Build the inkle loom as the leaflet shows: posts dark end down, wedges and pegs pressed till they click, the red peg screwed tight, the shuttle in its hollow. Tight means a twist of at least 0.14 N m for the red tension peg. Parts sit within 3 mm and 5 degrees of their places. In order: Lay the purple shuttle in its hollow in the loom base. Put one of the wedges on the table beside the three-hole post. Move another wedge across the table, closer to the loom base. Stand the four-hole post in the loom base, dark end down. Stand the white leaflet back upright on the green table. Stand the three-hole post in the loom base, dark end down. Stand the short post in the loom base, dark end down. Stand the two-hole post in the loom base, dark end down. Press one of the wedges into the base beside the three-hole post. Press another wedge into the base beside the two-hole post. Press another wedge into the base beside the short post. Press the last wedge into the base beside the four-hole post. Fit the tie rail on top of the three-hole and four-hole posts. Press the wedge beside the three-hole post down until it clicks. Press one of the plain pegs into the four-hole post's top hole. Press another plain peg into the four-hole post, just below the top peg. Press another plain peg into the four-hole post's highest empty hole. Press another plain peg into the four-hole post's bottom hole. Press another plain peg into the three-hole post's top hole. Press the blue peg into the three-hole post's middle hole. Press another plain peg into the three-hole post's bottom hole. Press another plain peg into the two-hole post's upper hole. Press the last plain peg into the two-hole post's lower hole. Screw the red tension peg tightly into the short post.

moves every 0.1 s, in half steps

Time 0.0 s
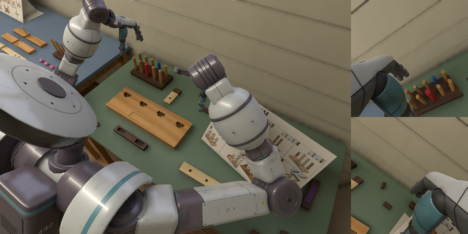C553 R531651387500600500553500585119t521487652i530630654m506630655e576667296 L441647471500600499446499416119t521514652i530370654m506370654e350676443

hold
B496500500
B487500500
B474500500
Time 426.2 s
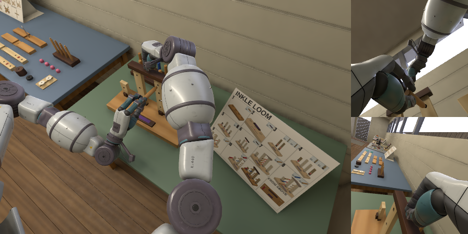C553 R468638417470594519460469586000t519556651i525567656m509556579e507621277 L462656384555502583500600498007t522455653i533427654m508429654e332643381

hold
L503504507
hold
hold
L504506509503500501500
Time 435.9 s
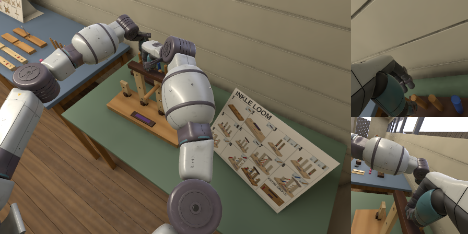C553 R469638417471594519460470586000t519557651i525567656m509556579e507621277 L451679497501600500488500401031t521468653i534417655m509416655e371626385

L508538504498498501500
L506538504
L504536505
L503530507
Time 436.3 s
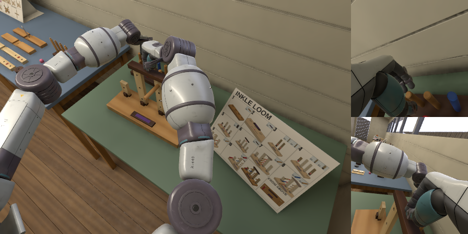C553 R469638417470594519460470586000t519557651i525567656m509556579e507621277 L452684496500600500489500401031t521468653i534417655m509416655e371628385

L503522507
L502516506
L502512506
hold
hold
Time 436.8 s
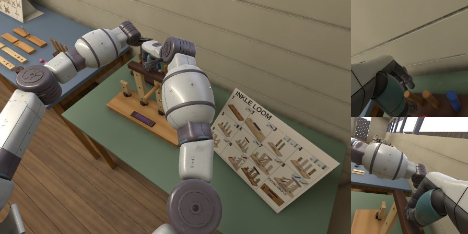C553 R469638417471594519460470586000t519557651i525567656m509556579e507621277 L452685496500600500489500401031t521468653i534417655m509416655e371629385

hold
hold
hold
L502510506
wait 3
Lt500497500i500504500m500504500
Lt500496500i500506500m500505500
Lt500496500i500506500m500505500
Lt500496501i500506500m500506500
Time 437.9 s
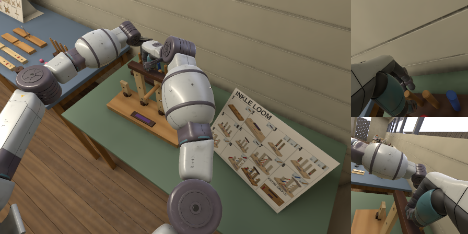C553 R469638417470594519460470586000t519557651i525567656m509556579e507621277 L452685496500600500489500401023t521464653i534422655m509421655e371629385

Lt500497500i500506500m500505500
Lt500496500i500506500m500506500
Lt500494500i500506500m500506500
Li500506500m500506500
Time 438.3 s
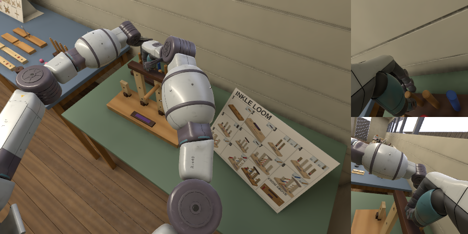C553 R469638417471594519460470586000t519557651i525567656m509556579e507621277 L452685496500600500489500401012t521460653i534429655m509427655e371629385

Lt499500500i500507500m500503500
L502510506t500496498i499503498m500502498
Lt501488496i498504497m499505497
Lt502482494i498504497m499506496
